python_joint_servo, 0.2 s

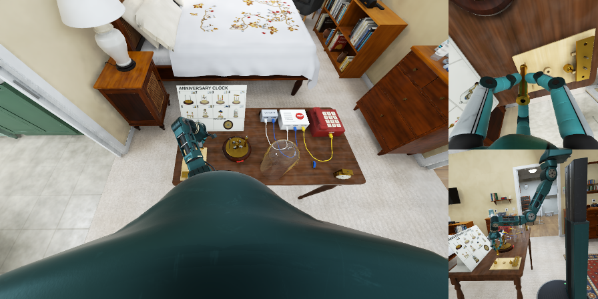R joints -22 27 71 -38 -84 -107, 543 112 114, 1 0 -100, -63 78 0, 9, tips 0 -12 151, 11 6 151, -11 6 151. Torso joints 782. Base. Head -3 62. Camera 94 -3 877, 46 -2 -89, -5 -100 0
arm.servo_j([-0.378, 0.465, 1.231, -0.664, -1.473, -1.875])
arm.gripper.move(0.009)
arm.move_thumb(0.000, -0.012, 0.151)
arm.move_index(0.011, 0.006, 0.151)
arm.move_middle(-0.011, 0.006, 0.151)
torso.move(0.782)
base.move(0.000, 0.000, 0.000)
head.move(-0.052, 1.089)

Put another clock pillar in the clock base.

arm.servo_j([-0.302, 0.443, 1.405, -0.642, -1.555, -2.040])
arm.gripper.move(0.000)
arm.move_thumb(0.000, 0.003, 0.143)
arm.move_index(-0.011, -0.006, 0.136)
arm.move_middle(0.011, -0.007, 0.136)
